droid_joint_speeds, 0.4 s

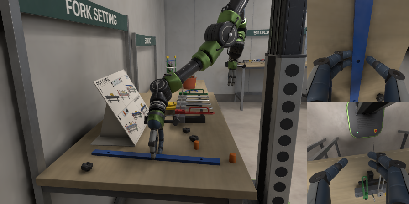R joints -78 -49 128 -12 -112 -11, 118 -200 132, 10 10 -99, 0 100 10, 45, tips 0 -32 146, 12 30 147, -12 31 146. L joints 33 26 34 -68 -44 -82, 493 603 19, 2 24 -97, 8 97 24, 32, tips 0 28 145, 12 -21 145, -12 -21 144. Torso joints 836. Base. Camera 368 1350 396, 16 -96 -24, -99 -16 -4

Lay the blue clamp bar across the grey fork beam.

[0.00, 0.00, 0.00, 0.00, -0.01, 0.00, 0.64, 0.000, 0.000, 0.000, 0.000, 0.000, 0.000, 0.000, 0.000, 0.000, 0.00, 0.01, -0.02, -0.01, 0.01, 0.01, 0.88, 0.000, -0.031, 0.000, 0.000, 0.034, -0.003, 0.000, 0.041, -0.003, 0.000, 0.000, 0.000, 0.000]
